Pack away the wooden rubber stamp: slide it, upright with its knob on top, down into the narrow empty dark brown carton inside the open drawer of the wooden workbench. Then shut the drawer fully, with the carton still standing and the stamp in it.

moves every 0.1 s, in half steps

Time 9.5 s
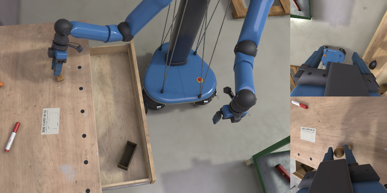C565 R420797414475586455459532585031e500783468 L618795361500600500401500484094e639761434

R500500500500500500462
hold
hold
hold
hold
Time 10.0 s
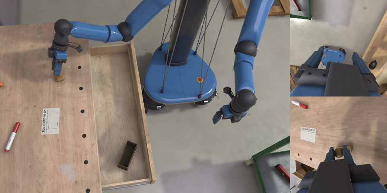C565 R420797414475586455459532585029e500783468 L618795361500600500401500484094e639761434

R502476501
R504452498
R519440479500506500500
R539440459500510500500
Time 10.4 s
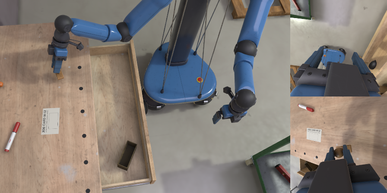C565 R423787411474586456461532586029e499781466 L618795361500600500401500484094e639761434

R557456440500514500500
R568474428500518500500
R571482423500520500500
R573482424500520500500
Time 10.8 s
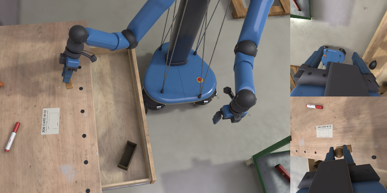C565 R438781395467586460474532591029e505782457 L618795360500600500401500484094e639761434

R572482426498520499500
R570482425498518499500
R570482425500518500500
R573482424500520500500
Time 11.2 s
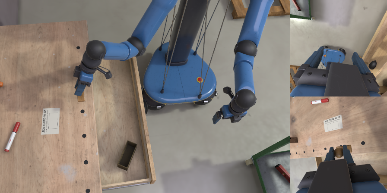C565 R454777378462586465488533594029e513781446 L618795361500600500401500484094e639761434

R573482424500520500500
R572482426500518500500
R572482426500518500500
R573482424500520500500
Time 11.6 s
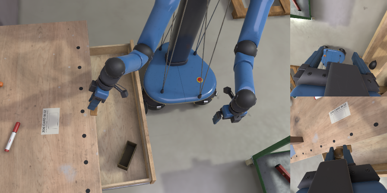C565 R470774361457586472502532595029e522776433 L618795361500600500401500484094e639761434

R572482426498520499500
R574482427498518499500
R575482425500518500500
R573480424500520500500
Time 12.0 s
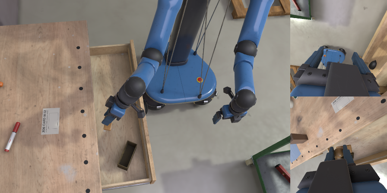C565 R487770344453586479517532593029e532767421 L618795361500600500401500484094e639761434

R572480426499520502500
R572482429499518502500
R564484437498516499500
R553484447498514499500
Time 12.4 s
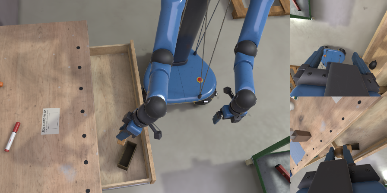C565 R502766329451586486530532590029e541752410 L618795360500600500401500484094e639761434

R537490462498508499500
R522494479498504499500
R510496490500502500500
hold
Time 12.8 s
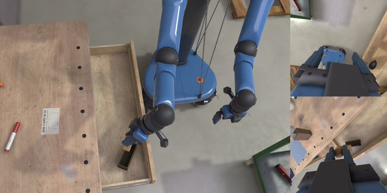C565 R506765325450586487533532589029e544744406 L618795361500600500401500484094e639761434

hold
hold
hold
R499504502e500506500 L502506501e500508500
R499516502e500518500 L502516501e500518500
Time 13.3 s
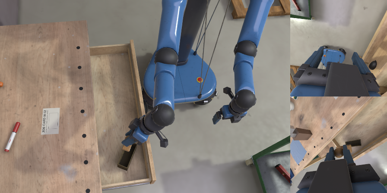C565 R506766325450586487533532589029e544745406 L618796361500600500401500484094e639761434

R500528500e500528500 L500528500e500530500
R500538500e500538500 L500538500e500538500
R500546500e502544501 L500546500e500544503
R500550500e500546503 L499552502e500544503
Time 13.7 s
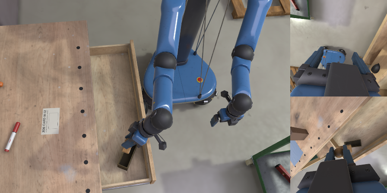C565 R506776325450586487533532589029e544753406 L618806361500600500401500484094e639769434

R502540501e500540500 L499542502e499540502
R500536503e500538500 L500536500e500538500
R500536503e500538500 L500536500e500538500
R500536500e500538500 L500536500e500538500
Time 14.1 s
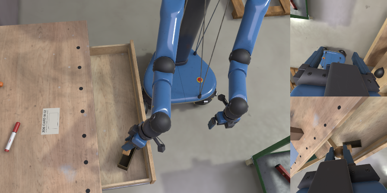C565 R506785325450586487533532589029e544762406 L618815361500600500401500484094e639778434

R500536500e501538498 L500538500e500540500
R500538500e500540500 L500540500e500540500
R500540500e500540500 L502540501e500540500
R502538501500502500500e500540500 L502538501e500540500
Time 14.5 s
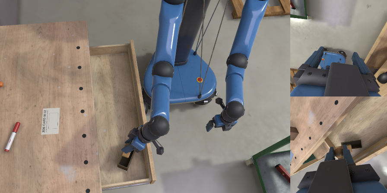C565 R506794325450586487533532589029e544771406 L618824361500600500401500484094e639787434

R500540503e500542500 L499540502e500542500
R500540500e500542500 L499540502e500542500
R500540500e500542500 L500540500e500542500
R500540500e500544500 L500540500e500542500
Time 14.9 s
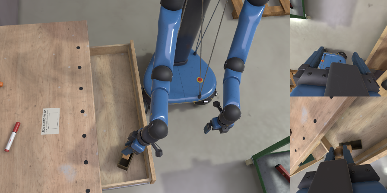C565 R506803325450586488534533588029e544780406 L618834361500600500401500484094e639797434

R500538500e500542500 L500538500e500542500
R500528500e498536499 L500528500e500538497
R499516502e500524500 L502516501e500524497
hold
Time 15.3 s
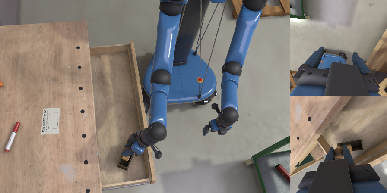C565 R506809325450586488534532588029e544788406 L618839360500600500401500484094e639805434

hold
R502500501 L499502502
hold
hold
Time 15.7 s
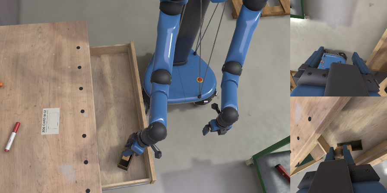C565 R506809325450586488534532588029e544788406 L618839361500600500401500484094e639805434

R500520500
R500540500
R499546502
R500542500
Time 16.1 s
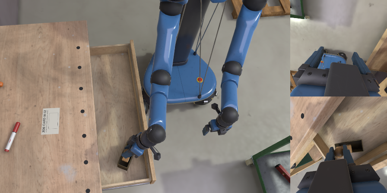C565 R506817325450586488534532588029e544791407 L618839361500600500401500484094e639805434

R500538500
R500534500
R499540502
R500544500
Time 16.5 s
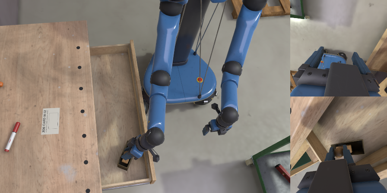C565 R506826325450586488534532588029e544794409 L618839361500600500401500484094e639805434

R500544500
R502540501
R502528501
R500520500
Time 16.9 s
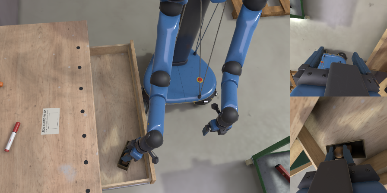C565 R506834324450586488534532588029e545797410 L618839361500600500401500484094e639805434

R500516500
R500512500
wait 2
R502500501500500500513
hold
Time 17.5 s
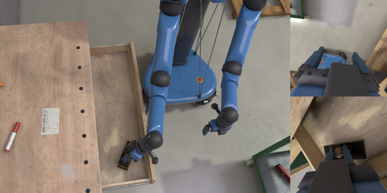C565 R506836324450586488534532588029e545798410 L618839361500600500401500484094e639805434

hold
R499500502
hold
hold
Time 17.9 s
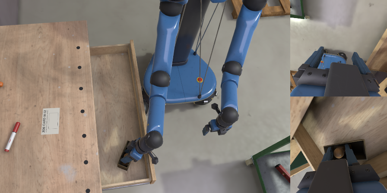C565 R506836325450586488534532588042e545798410 L618839361500600500401500484094e639805434

R500496500
R504480505
R506456509
R510432510500498500500
